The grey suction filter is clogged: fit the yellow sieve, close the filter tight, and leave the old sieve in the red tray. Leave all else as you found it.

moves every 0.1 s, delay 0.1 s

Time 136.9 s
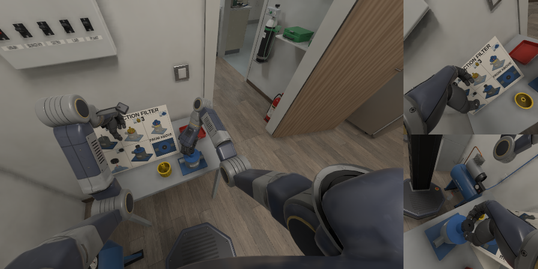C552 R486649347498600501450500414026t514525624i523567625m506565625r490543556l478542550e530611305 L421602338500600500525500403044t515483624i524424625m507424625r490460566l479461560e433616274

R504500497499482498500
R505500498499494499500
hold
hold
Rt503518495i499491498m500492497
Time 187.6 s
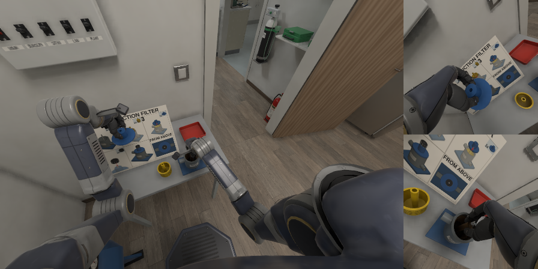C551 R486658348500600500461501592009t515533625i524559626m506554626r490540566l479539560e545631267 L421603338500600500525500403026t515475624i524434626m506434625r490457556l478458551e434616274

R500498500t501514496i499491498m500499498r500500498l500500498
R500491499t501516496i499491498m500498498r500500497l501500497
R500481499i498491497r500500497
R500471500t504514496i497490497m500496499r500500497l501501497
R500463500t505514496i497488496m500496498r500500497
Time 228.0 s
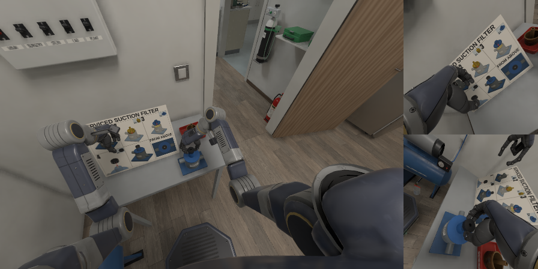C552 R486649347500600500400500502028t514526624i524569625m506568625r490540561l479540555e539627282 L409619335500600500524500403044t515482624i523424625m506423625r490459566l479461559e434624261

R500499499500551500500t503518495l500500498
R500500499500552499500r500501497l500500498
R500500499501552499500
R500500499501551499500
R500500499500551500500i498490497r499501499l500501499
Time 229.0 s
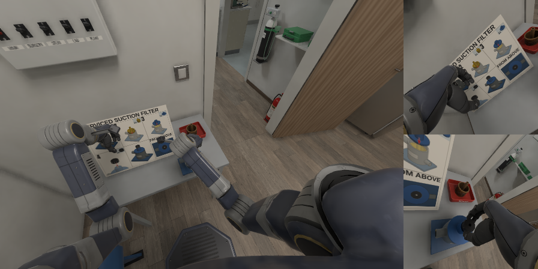C551 R486649347500600500543501590028t515525624i524568625m505567625r490543556l478542551e527626276 L409619335500600500525500403044t515482624i523424625m506423625r490459566l479461559e433624262

R501499499500552500500
R501499500500548500500
R501499499500529500500
hold
R502499499500501501500
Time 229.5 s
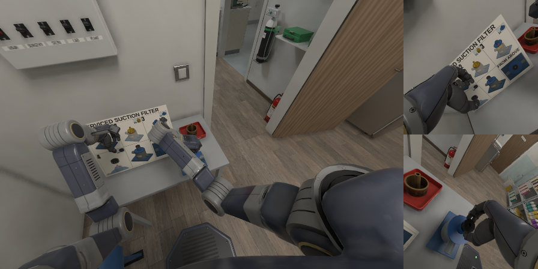C552 R486649347500600500593500536027t515525624i523568625m505567625r490543556l478542551e514618283 L409619335500600500525500403044t515482624i523424625m506423625r490459566l479461559e434624261

hold
R501499499500500500500t501514497i499493499m500494498
R501500500t500505499i500498499m500498499
Rt500499500i500501500m500501500
Rt500498500i500502500m500502500
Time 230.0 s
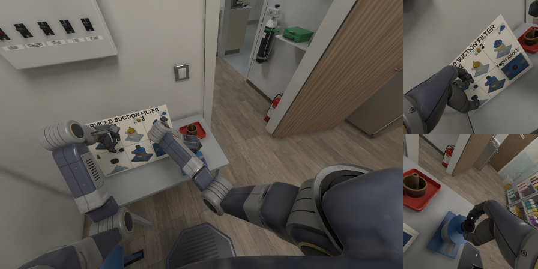C551 R486649347500600500593500536031t515523624i524570625m505568625r490543556l478542551e514618284 L409619335500600500525500403044t515482624i523424625m506423625r490459566l479461559e434624262

R502500499500496500500t500497500i500503500m500503500
R502500499500478500500t500496500i500504500m500504500
R501500499500459500500t500496500m500505500r500498504l500499502
R501499498500450500500t500498500m501504500l501498505
R501498499500449500500r500498507l500499503
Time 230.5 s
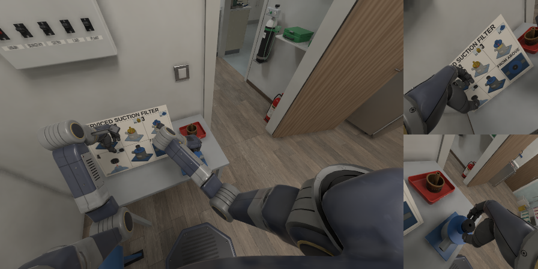C551 R486649347500600499554500584040t515519624i524574625m506575625r490541560l479540555e525625278 L409619335500600500524500403044t515482624i523424625m506423625r490459566l479461559e434624262

R501499499500449501500i500501500r500500504l500500502
R501499499500448501500r500500504l500500502
R501499499500448500500
R501500500501449500500r500500502l500500502
R501500500501449501500r500500502l500500502
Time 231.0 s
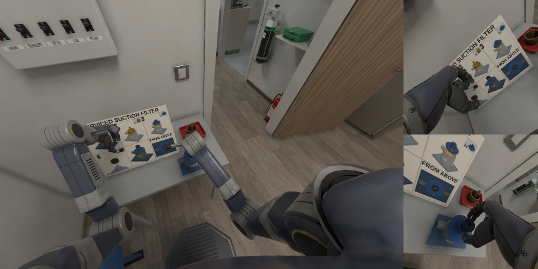C551 R486649347501600499468501595041t515519624i524575625m506575625r490541565l478540557e540631269 L409619335500600500524500403044t515482624i523424625m506423625r490459566l479461559e433624262

R500499500500449501500
R500500500499448500500r500499501
R500500500499448500500
R501499500500448501500l501499501
R501499499499448501500
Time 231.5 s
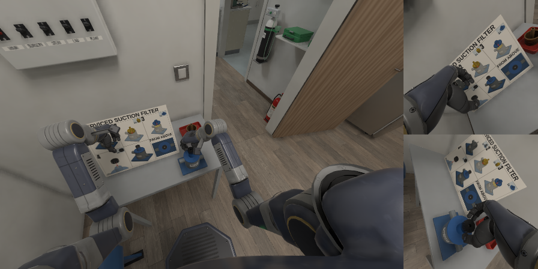C551 R486649348501600501403501525041t515519624i524575625m506575625r490540566l478540559e540628280 L409619335500600500525500403044t515482624i523424625m506423625r490459566l479461559e433624262

R501500499499448500500
R501500499499448500500
R501499499499449500500e488473542
R501499499500449500500
R500499499500448500500
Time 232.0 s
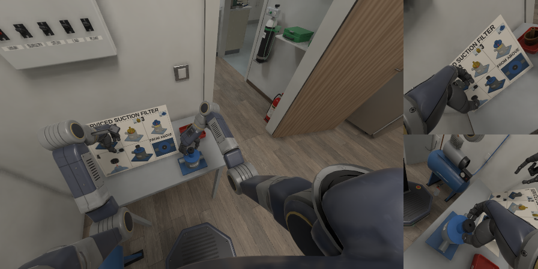C552 R486649347500600501426501432041t515519624i524575625m506575625r490540566l479539560e535615302 L409619335500600500525500403044t515482624i523424625m506423625r490459566l479461559e433624261

R501499499499452500500
R501499499499471501500
R501499499
R501499499501499500500
hold
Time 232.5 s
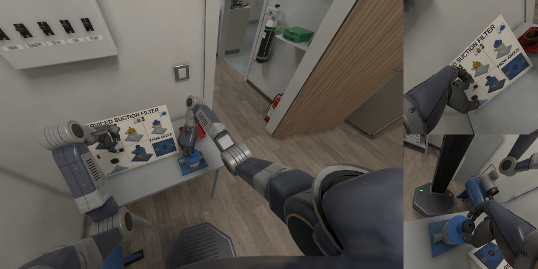C551 R486649347500600500465500406041t515519624i524575625m506575625r490540566l479539560e531606310 L409619335500600500525500403044t515482624i523424625m506423625r490459566l479461559e433624261

Rt500504500i500497500m500496500
Rt500505500i500496500m500495500
R501501499i500496500m500495500
Rt500504500i500496500m500495500
Rt500504500i500496500m500498500
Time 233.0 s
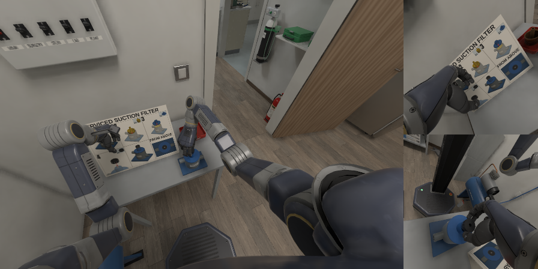C551 R486649347500600500464500407031t515524624i524570625m506570626r490540566l479539560e531606310 L409619335500600500525500403044t515482624i523424625m506423625r490459566l479461559e434624261

Rt500499500i500496500m500500499
R502499499500504500500t500504499i500499500m500497499
R502500499500522500500t501512497i499496499m500493498r500500497l500500498
R501500499500541500500t502515497i499495499m500492498l501500497
R501499499500550500500t502514497r500500497
R501499499500552500500t503516496i499493498m499492497r500500497l501501497
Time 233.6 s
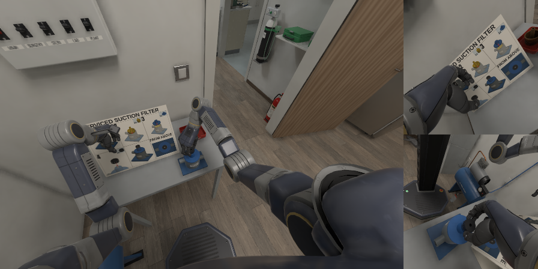C552 R486649347500600500429500430029t514525624i524569625m506569625r490540564l479539557e535616301 L409619335500600500524500403044t515482624i523424625m506423625r490459566l479461559e434624261

R501499498500552500500t503517496i499492498m499490497r500500497
R501499498500551500500t503518495i499491497r500500497l500500498
R501499499500551500500r500500497l500500498
R501499499500552500500l500500498
R501498498501552500500
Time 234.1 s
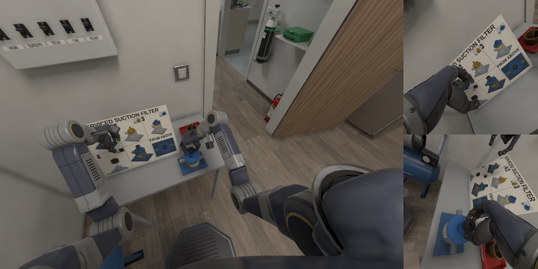C551 R486649347500600499405500532027t515526624i524569625m506569625r490540559l479540553e540628278 L409619335500600500524500403044t515482624i523424625m506423625r490459566l479461559e434624261

R500498499501551499500t502517495i498491498r500501498l500501498
R500498499500551499500
R500498499500551500500
R500498499500552500500m500489496r499501499l500501499
R501498499500552500500
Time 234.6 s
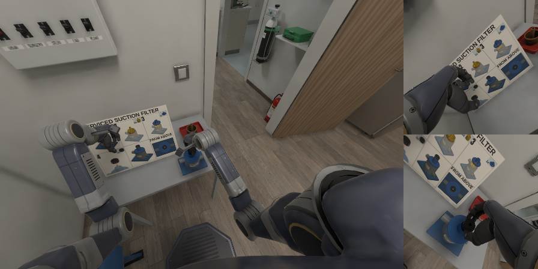C551 R486649347500600499465501594027t516527624i524569625m505569625r490540557l478541551e540630268 L409619335500600500525500403044t515482624i523424625m506423625r490459566l479461559e434624262

R501499500501552499500
R501499500500552499500t500517495r500502499
R502498500500552500500
R502498500500552500500
R502498500500552500500m501491497
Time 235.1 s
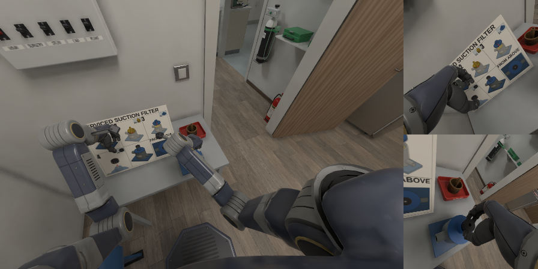C551 R486649347500600500560501580027t516526624i524569625m505568625r490543556l478542551e524625278 L409619335500600500525500403044t515482624i523424625m506423625r490459566l479461559e434624262

R502498499500548500500
R501498499500529499500
R501498499500510500500
hold
hold
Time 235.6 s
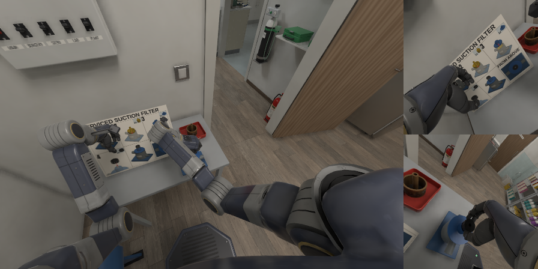C552 R486649347500600500594500535028t515525624i524568625m506568625r490543556l478542551e514618283 L409619335500600500525500403044t515482624i523424625m506423625r490459566l479461559e434624261

R502498499500499500500t501514497i499494499m500493498
Rt500505499i500498499m500498499
Rt500499500i500501500m500501500
R501499500500497500500t500498500i500502500m500502500
R501500500500478500500t500497500i500503500m500503500
